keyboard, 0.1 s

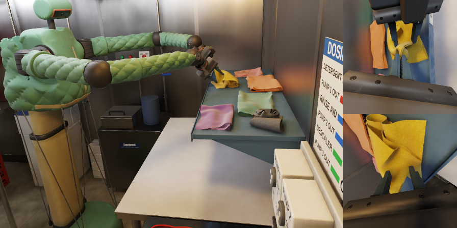R 231 355 1507, 68 63 39, -66 75 -7, 44. L 226 313 1564, 50 64 -58, -54 76 37, 3. Base. Camera 1646, -3 34 94, 100 8 0

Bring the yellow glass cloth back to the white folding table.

R> a1 r2 s1 L> z3
